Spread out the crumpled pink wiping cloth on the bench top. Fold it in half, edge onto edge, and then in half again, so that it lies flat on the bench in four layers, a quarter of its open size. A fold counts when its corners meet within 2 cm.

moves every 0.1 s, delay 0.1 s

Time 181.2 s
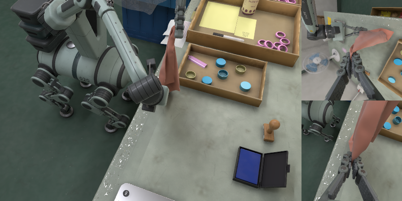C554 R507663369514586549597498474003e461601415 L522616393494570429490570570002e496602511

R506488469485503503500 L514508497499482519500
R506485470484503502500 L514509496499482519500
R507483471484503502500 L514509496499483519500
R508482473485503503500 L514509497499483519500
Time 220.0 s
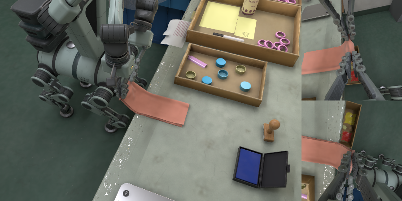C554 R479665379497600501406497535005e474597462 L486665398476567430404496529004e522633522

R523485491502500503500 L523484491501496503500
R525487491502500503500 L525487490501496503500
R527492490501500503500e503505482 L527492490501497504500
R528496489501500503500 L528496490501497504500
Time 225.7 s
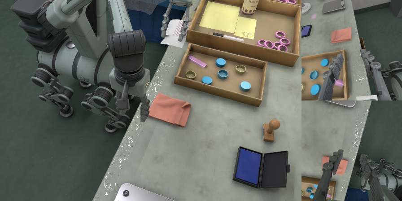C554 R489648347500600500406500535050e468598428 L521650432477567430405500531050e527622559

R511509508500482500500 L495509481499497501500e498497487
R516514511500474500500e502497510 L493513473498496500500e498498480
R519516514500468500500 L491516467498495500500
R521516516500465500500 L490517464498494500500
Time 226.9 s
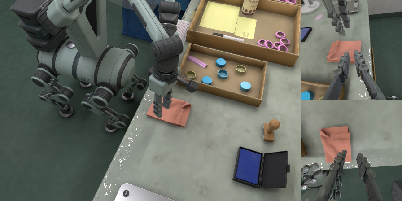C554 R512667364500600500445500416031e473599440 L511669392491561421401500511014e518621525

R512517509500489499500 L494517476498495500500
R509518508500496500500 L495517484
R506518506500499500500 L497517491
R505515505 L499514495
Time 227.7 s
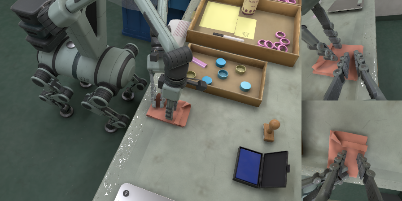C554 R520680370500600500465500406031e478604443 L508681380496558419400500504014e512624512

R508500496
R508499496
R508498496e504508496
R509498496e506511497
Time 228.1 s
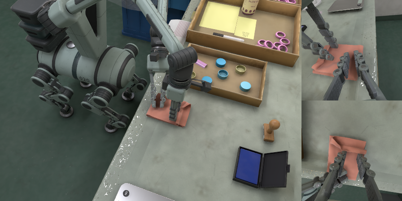C554 R522680369500600500465500406031e479606441 L508681380497558419400500504014e512624512

R510499497e505510496
R510499497
R511500495
R512501495
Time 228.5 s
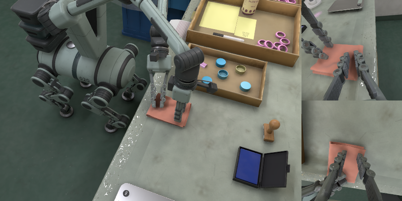C554 R527679368500600500465500406031e481610439 L508681380497558419400500504014e512624512

R512502495
R513501495
R512499495
R510495495e503512491
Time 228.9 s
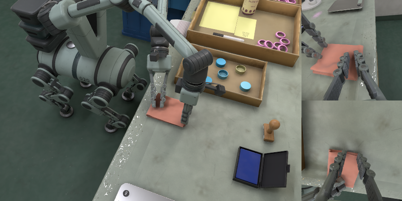C554 R533679365500600500465500406031e482615432 L508681380497558419400500504014e512624512

R508490496e502510492
R505485498e499502493
R502481499e496496495
R501486500
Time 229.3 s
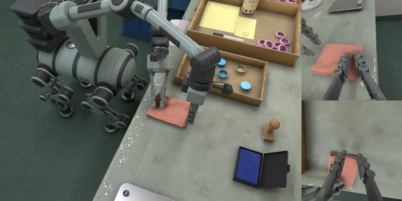C554 R536675364500600500465500406031e482618430 L508681380497558419400500504014e512624512

hold
hold
R500501500
R499500499500500500529 L500500500
R495495496 L500494501
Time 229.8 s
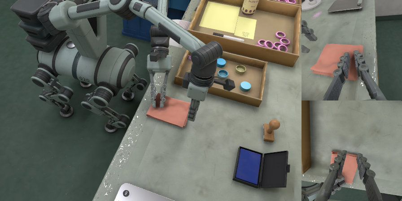C554 R536671364500600500465500406031e481617429 L508681380497558419400500504014e512624512

R489489492 L500487502
R482483487 L500479506
R478479484 L500475511500500500540
R475479484 L502476520500500500540
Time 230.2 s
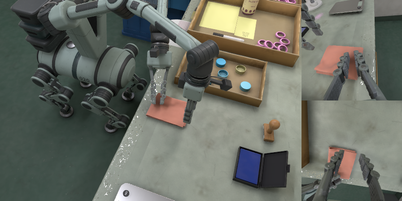C554 R531667360500600500465500406051e479614427 L508676381497559419400500504014e512621514

R473482485 L504479528500500500540
R471484486 L505481535500500500540
R470485487 L505483538500500500540
R469486488 L506484539
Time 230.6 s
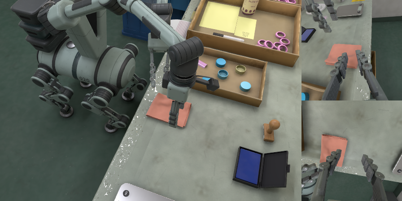C554 R519658353500600500465500406060e475609425 L509666393497558419400500504031e514612526

R468486488 L506484539501501501500e507488540
R468486488 L506483539e506491540
R469486488 L506483540e506495541
R469487488 L505484539e505497541
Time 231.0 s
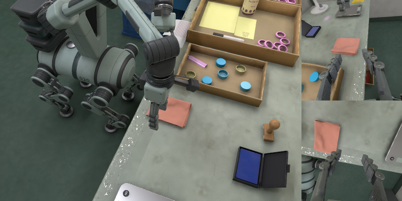C554 R505652348501600500465500406060e470603424 L511658411497558419400500504059e517606544

R470487489 L505484538e503499540
R475489491 L504487531e502501532
R482493493 L504491522e502502523
R491497496 L502496510e502502511
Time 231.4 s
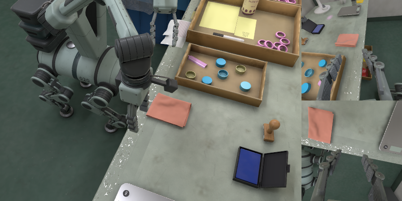C554 R492646343500600500465500406060e464599422 L513651427496558419400500504059e517604561

L500499503e501502503
L500500500e500501500
hold
hold
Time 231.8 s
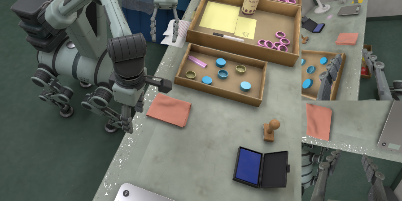C554 R490646342500600500465500406060e463598421 L513650430496559419400500504059e518605564

hold
hold
hold
hold
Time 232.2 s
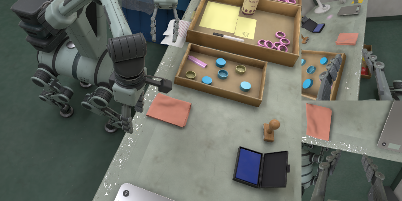C554 R490646342500600500465500406060e463598421 L513650430496559419400500505059e518605564

hold
hold
hold
hold
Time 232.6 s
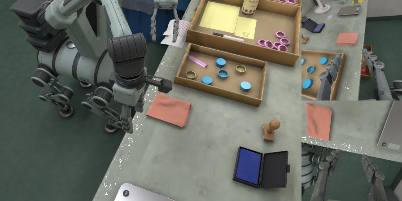C554 R490646342500600500465500406060e463598421 L513650430496559419400500505059e518605564

done
